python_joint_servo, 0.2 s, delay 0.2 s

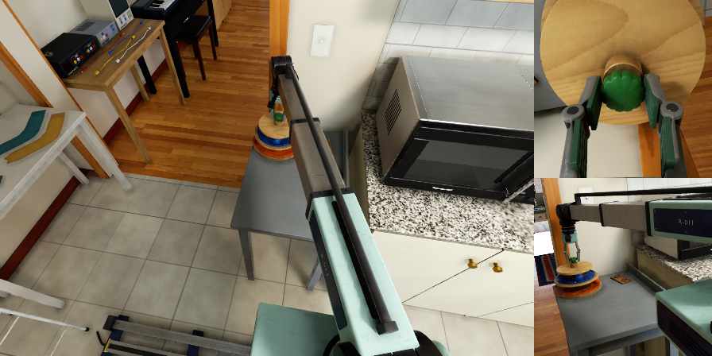R joints -18 89 223 224 0 -89 29, 915 278 161, 0 0 -100, 19 98 0, 39. Torso joints 693. Camera 28 182 895, 59 10 -80, 17 -99 0
arm.servo_j([-0.311, 1.555, 0.223, 0.224, 0.001, -1.551, 0.500])
arm.gripper.move(0.039)
torso.move(0.693)

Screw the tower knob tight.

arm.servo_j([-0.313, 1.556, 0.223, 0.225, 0.000, -1.552, 0.827])
arm.gripper.move(0.038)
